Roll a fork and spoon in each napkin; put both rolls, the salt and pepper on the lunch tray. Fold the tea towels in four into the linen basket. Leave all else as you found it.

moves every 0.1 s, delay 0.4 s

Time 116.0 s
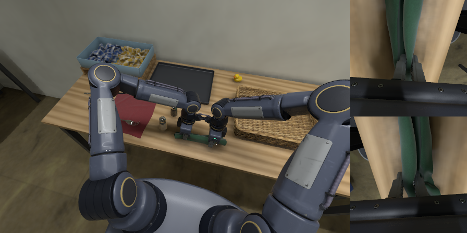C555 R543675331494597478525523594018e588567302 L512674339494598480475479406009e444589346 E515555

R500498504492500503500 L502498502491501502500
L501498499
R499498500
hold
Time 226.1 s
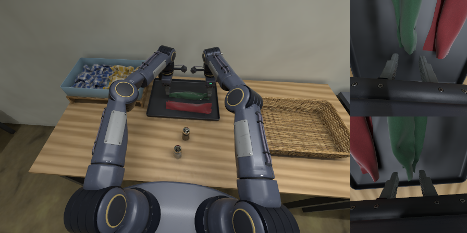C555 R549664406512599496510503599039e556596331 L490664410500600498490498400039e454600341 E505555

R499483493 L499484494501500499500
R499489496 L500490496
R500496497501500500505 L499496497500500500505
hold
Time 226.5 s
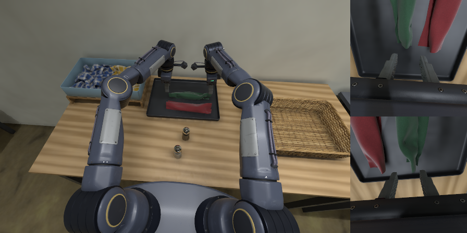C555 R549656404512599497510502599042e559588329 L489656407500600499490499400042e451594340 E505555

L500499499
hold
hold
hold
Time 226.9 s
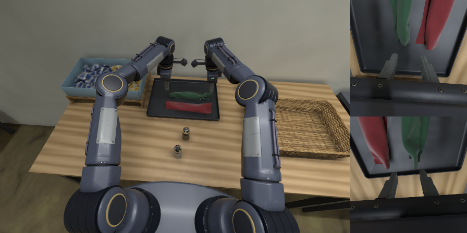C555 R549652402512599497510501600042e560584328 L489652406500600500490500400042e449591339 E505555

hold
hold
R499499499500500500503 L500499498500500500503
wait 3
R500500499500500500497 L500499499500500500497
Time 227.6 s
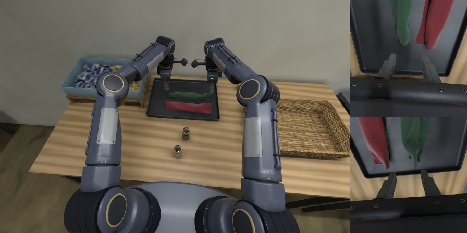C555 R549652402512599497510501599047e560584328 L489652406500600500490500400047e449591339 E505555

hold
hold
hold
hold
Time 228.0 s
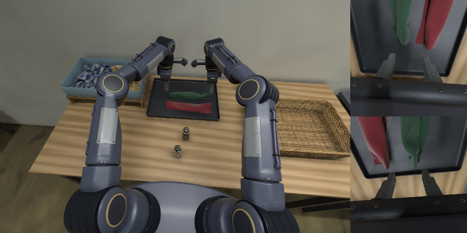C555 R548652402512599497510502599050e560585328 L489652406500600500490500400050e449591339 E505555

R504492488501501502500e516488494 L502494482e483492497
R507485478501503504497e529474486 L504488466501500500505e469482493
R509480473501504504507 L504483459501499500500
R508481474501503504500 L505484459500499500507
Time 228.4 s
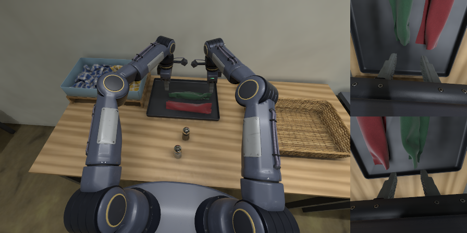C555 R548652403512599497510502599045e560585328 L489652406500600500490500400045e449592339 E505555

R508482475501503504500 L505485460
R508482475501503504500 L505485460499499500510
R508481475501504504500 L505485459
R508482474501504504495 L505485459e486484488
